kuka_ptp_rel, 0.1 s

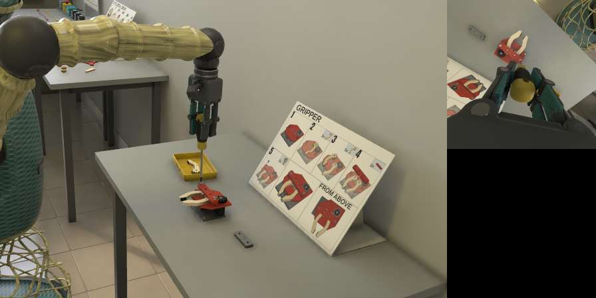R joints 148 32 47 101 -45 -81 3, 684 -146 242, 0 0 -100, -69 72 0, 31. Torso joints 405. Base. Camera 626 -1440 769, 8 91 -41, 100 -6 7

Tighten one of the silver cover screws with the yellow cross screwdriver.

PTP_REL {A1 -1.94, A2 1.23, A3 2.70, A4 0.03, A5 -1.86, A6 -1.37, A7 -10.90}
GRIP(0.0)
SET_torso({t1 1.5})
